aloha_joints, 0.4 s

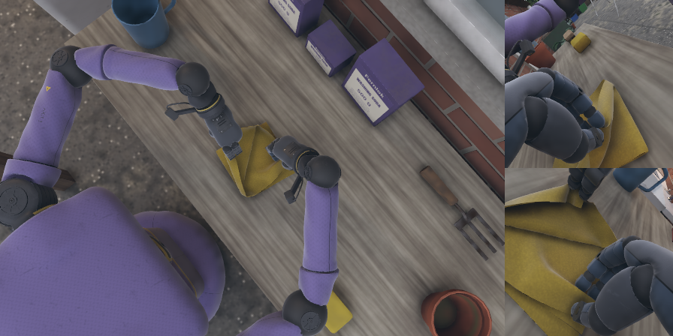R joints 103 12 -77 62 105 -74 -42, 624 -6 22, 0 -5 -100, -1 100 -5, 11, tips 17 26 105, 26 53 106, 7 53 106. L joints 102 41 -76 97 118 -64 -40, 538 95 61, -1 -18 -98, 4 98 -18, 0, tips 17 -33 104, 26 -46 106, 7 -46 106. Torso joints 176. Camera 472 -88 1041, 8 11 -99, 77 -64 -1
[1.779, 0.716, -1.325, 1.698, 2.059, -1.120, -0.699, 0.00, 0.017, -0.033, 0.104, 0.026, -0.046, 0.106, 0.007, -0.046, 0.106, 1.793, 0.211, -1.348, 1.085, 1.832, -1.293, -0.739, 0.13, 0.017, 0.026, 0.105, 0.026, 0.053, 0.106, 0.007, 0.053, 0.106, 0.176]

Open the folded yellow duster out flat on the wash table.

[1.779, 0.717, -1.325, 1.698, 2.059, -1.120, -0.700, 0.00, 0.017, -0.038, 0.103, 0.026, -0.042, 0.105, 0.007, -0.044, 0.105, 1.784, 0.228, -1.323, 1.100, 1.846, -1.280, -0.747, 0.25, 0.017, 0.022, 0.106, 0.026, 0.058, 0.106, 0.007, 0.058, 0.106, 0.176]
